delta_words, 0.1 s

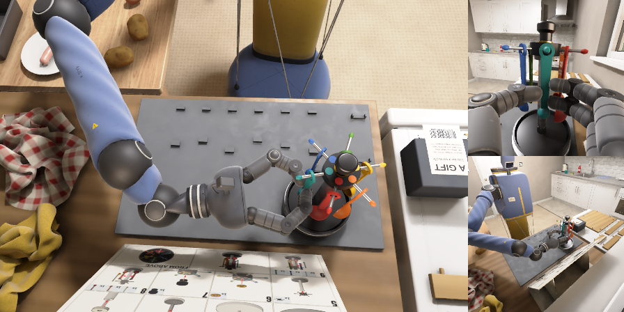R 104 544 162, 99 -1 10, 10 1 -99, 8, tips 0 -17 158, 15 14 160, -15 13 160. Base. Camera 1555, -5 92 38, 100 5 0

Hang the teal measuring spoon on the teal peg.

R right 0 tipaway 0 close 8t500502499i500498499m500498500 B500500500
